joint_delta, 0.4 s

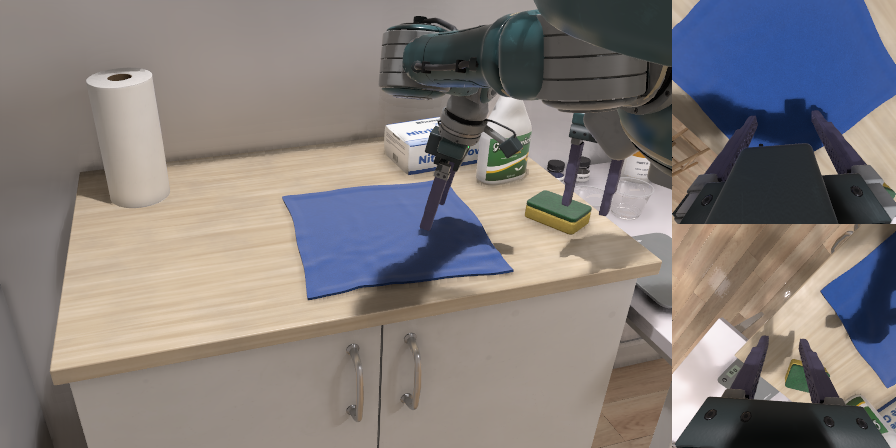R joints 74 23 -92 104 -103 83 -49, 287 -42 108, -5 6 -100, 77 64 0, 44. L joints 75 22 -101 73 69 -74 111, 413 148 58, 13 17 -98, 79 -61 0, 80. Torso joints 702. Camera -449 547 578, 83 -22 -50, -26 -96 -1

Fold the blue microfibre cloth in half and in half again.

R484445497443490487519500 L516742497670545536367464 T499
